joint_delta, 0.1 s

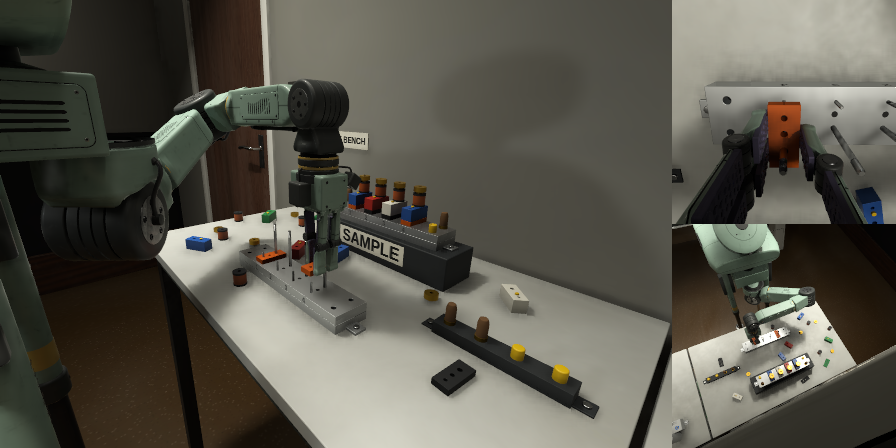R joints -52 109 67 137 60 91 -89, 491 -115 941, 0 -1 -100, 1 100 -1, 25. Torso joints 616. Base. Camera 170 -522 1175, 63 71 -32, 75 -66 1

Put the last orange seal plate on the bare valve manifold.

R502489541522539475492488
